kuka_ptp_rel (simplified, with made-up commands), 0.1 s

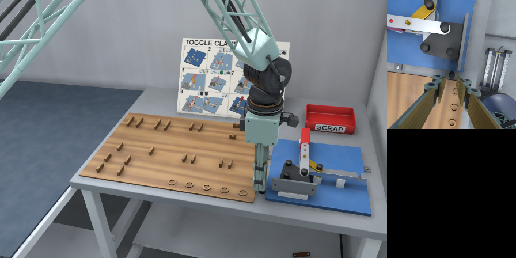R joints 76 48 101 0 32 46, 226 -769 45, 0 0 -100, -84 54 0, 29. Torso joints 154. Base. Camera -472 -406 744, 81 -20 -55, -28 -96 -6

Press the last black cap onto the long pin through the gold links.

PTP_REL {A1 -0.03, A2 0.12, A3 -0.09, A4 -0.01, A5 -0.01, A6 0.04}
